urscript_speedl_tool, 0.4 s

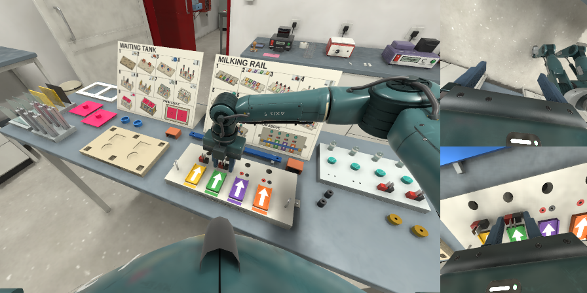R 11 428 338, 0 100 0, 93 0 -37, 41. L -472 268 106, 0 100 0, 98 0 -19, 110. Base. Head 0 45. Camera 474, 0 71 70, 100 0 0

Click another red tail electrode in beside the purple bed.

speedl(in_tool([0.005, 0.016, -0.130, 0.00, 0.00, 0.00]), a=5) # right
rq_move(160) # right
speedl(in_tool([0.000, 0.000, 0.000, 0.00, 0.00, 0.00]), a=5) # left
rq_move(0) # left
set_base([0.000, 0.000, 0.000])
set_head([0.00, 0.00])
